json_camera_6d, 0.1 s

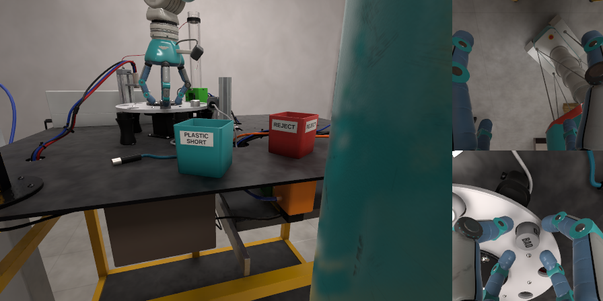R -145 -123 513, -9 94 34, -95 3 -32, 43, tips 0 -28 123, 28 0 123, 0 29 123, -29 0 123. L -293 -121 50, 0 95 30, 50 -26 83, 126, tips 0 73 123, 73 0 123, 0 -73 123, -73 0 123. Camera 148, 0 -95 -30
{"right": {"position": [-0.145, -0.123, 0.513], "rotation": [0.305, 0.353, -0.885, -0.948, 0.027, -0.316], "gripper": 0.043, "thumb": [0.000, -0.028, 0.123], "index": [0.028, 0.000, 0.123], "middle": [0.000, 0.029, 0.123], "ring": [-0.029, 0.000, 0.123]}, "left": {"position": [-0.293, -0.121, 0.050], "rotation": [-0.868, -0.147, 0.474, 0.497, -0.258, 0.829], "gripper": 0.126, "thumb": [0.000, 0.073, 0.123], "index": [0.073, 0.000, 0.123], "middle": [0.000, -0.073, 0.123], "ring": [-0.073, 0.000, 0.123]}}

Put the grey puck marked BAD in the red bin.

{"right": {"position": [-0.145, -0.119, 0.514], "rotation": [0.305, 0.347, -0.887, -0.949, 0.030, -0.314], "gripper": 0.040, "thumb": [0.000, -0.027, 0.123], "index": [0.025, 0.000, 0.123], "middle": [0.000, 0.026, 0.123], "ring": [-0.026, 0.000, 0.123]}, "left": {"position": [-0.293, -0.121, 0.050], "rotation": [-0.868, -0.148, 0.474, 0.497, -0.258, 0.829], "gripper": 0.126, "thumb": [0.000, 0.073, 0.123], "index": [0.073, 0.000, 0.123], "middle": [0.000, -0.073, 0.123], "ring": [-0.073, 0.000, 0.123]}}
